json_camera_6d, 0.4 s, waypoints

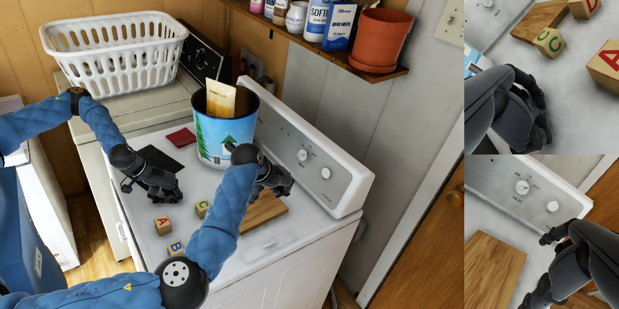R 105 108 894, -7 70 71, 90 -26 35, 66, tips 17 -9 123, 29 101 125, 6 44 75, -13 40 67. L -208 152 1038, -3 77 64, -97 13 -21, 1, tips 18 -33 107, 25 -57 108, 6 -44 72, -13 -40 63. Camera 782, 3 -77 -64
{"right": {"position": [0.105, 0.108, 0.894], "rotation": [-0.435, -0.659, 0.613, 0.897, -0.264, 0.353], "gripper": 0.066, "thumb": [0.017, -0.009, 0.123], "index": [0.029, 0.101, 0.125], "middle": [0.006, 0.044, 0.075], "ring": [-0.013, 0.040, 0.067]}, "left": {"position": [-0.208, 0.152, 1.038], "rotation": [0.244, 0.627, -0.740, -0.969, 0.132, -0.208], "gripper": 0.001, "thumb": [0.018, -0.033, 0.107], "index": [0.025, -0.057, 0.108], "middle": [0.006, -0.044, 0.072], "ring": [-0.013, -0.040, 0.063]}}

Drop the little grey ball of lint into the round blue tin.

{"right": {"position": [0.105, 0.108, 0.894], "rotation": [-0.435, -0.659, 0.613, 0.897, -0.264, 0.354], "gripper": 0.065, "thumb": [0.018, -0.010, 0.123], "index": [0.029, 0.102, 0.125], "middle": [0.006, 0.044, 0.075], "ring": [-0.013, 0.040, 0.067]}, "left": {"position": [-0.208, 0.133, 1.022], "rotation": [0.244, 0.627, -0.740, -0.969, 0.132, -0.209], "gripper": 0.000, "thumb": [0.018, -0.035, 0.106], "index": [0.025, -0.055, 0.107], "middle": [0.006, -0.044, 0.067], "ring": [-0.013, -0.040, 0.059]}}
